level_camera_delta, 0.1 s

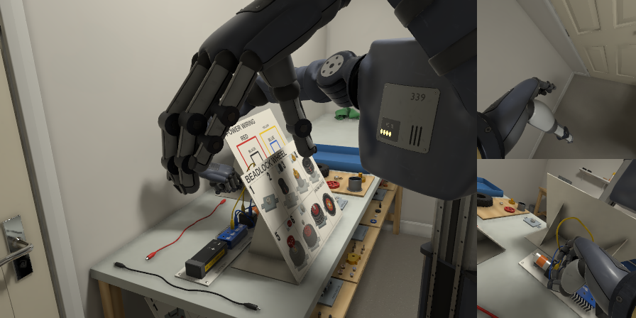R -44 490 1176, 30 93 21, 94 -26 -21, 12, tips 17 28 107, 17 66 107, 7 43 74, -10 41 66, -21 39 60. L 3 98 311, 0 100 0, 89 0 45, 96, tips 15 12 123, 21 -106 124, 4 -106 125, -13 -107 122, -28 -104 102. Camera 600, -1 31 95, 100 4 0

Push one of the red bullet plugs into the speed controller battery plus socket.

R498499507496481500500t500500499i499499500m500500500r500500500l500500499 L500500500500500500500
